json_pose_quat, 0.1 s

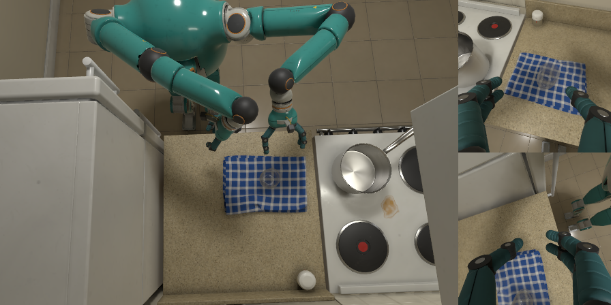R 445 125 214, 5 -44 -90, -97 20 -16, 36, tips 0 -27 145, 12 26 147, -12 26 147. L 485 365 202, 65 12 -75, 17 -99 -1, 101, tips 0 60 146, 12 -59 146, -12 -59 147. Camera 684 184 1152, -19 0 -98, 4 100 -1
{"right": {"position": [0.445, 0.125, 0.214], "rotation": [0.118, 0.602, -0.765, 0.195], "gripper": 0.036, "thumb": [0.000, -0.027, 0.145], "index": [0.012, 0.026, 0.147], "middle": [-0.012, 0.026, 0.147]}, "left": {"position": [0.485, 0.365, 0.202], "rotation": [0.032, -0.932, -0.078, -0.351], "gripper": 0.101, "thumb": [0.000, 0.060, 0.146], "index": [0.012, -0.059, 0.146], "middle": [-0.012, -0.059, 0.147]}}

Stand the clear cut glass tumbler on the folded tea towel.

{"left": {"position": [0.471, 0.382, 0.228], "rotation": [0.023, -0.953, -0.081, -0.292], "gripper": 0.102, "index": [0.012, -0.060, 0.147], "middle": [-0.012, -0.058, 0.147]}}
